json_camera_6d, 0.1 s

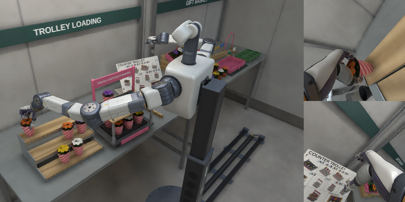R -18 -418 1991, -25 56 79, -41 -80 43, 96, tips 15 -12 123, 21 106 124, 4 106 125, -13 107 122, -28 104 102. L -693 126 1419, -36 91 23, 69 42 -59, 63, tips 16 -9 125, 24 -87 126, 6 -88 125, -10 -40 63, -21 -40 56. Base. Camera 1132, 6 -85 -53
{"right": {"position": [-0.018, -0.418, 1.991], "rotation": [-0.879, 0.212, -0.428, -0.406, -0.804, 0.434], "gripper": 0.096, "thumb": [0.015, -0.012, 0.123], "index": [0.021, 0.106, 0.124], "middle": [0.004, 0.106, 0.125], "ring": [-0.013, 0.107, 0.122], "little": [-0.028, 0.104, 0.102]}, "left": {"position": [-0.693, 0.126, 1.419], "rotation": [0.627, 0.050, 0.777, 0.693, 0.420, -0.586], "gripper": 0.063, "thumb": [0.016, -0.009, 0.125], "index": [0.024, -0.087, 0.126], "middle": [0.006, -0.088, 0.125], "ring": [-0.010, -0.040, 0.063], "little": [-0.021, -0.040, 0.056]}, "base": [0.000, 0.000, 0.000]}

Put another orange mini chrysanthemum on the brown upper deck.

{"right": {"position": [-0.018, -0.418, 1.991], "rotation": [-0.878, 0.212, -0.428, -0.406, -0.804, 0.434], "gripper": 0.096, "thumb": [0.015, -0.012, 0.123], "index": [0.021, 0.106, 0.124], "middle": [0.004, 0.106, 0.125], "ring": [-0.013, 0.107, 0.122], "little": [-0.028, 0.104, 0.102]}, "left": {"position": [-0.693, 0.126, 1.419], "rotation": [0.627, 0.050, 0.777, 0.693, 0.420, -0.586], "gripper": 0.048, "thumb": [0.015, -0.022, 0.124], "index": [0.023, -0.081, 0.126], "middle": [0.006, -0.079, 0.124], "ring": [-0.010, -0.040, 0.059], "little": [-0.021, -0.040, 0.053]}, "base": [0.000, 0.000, 0.000]}
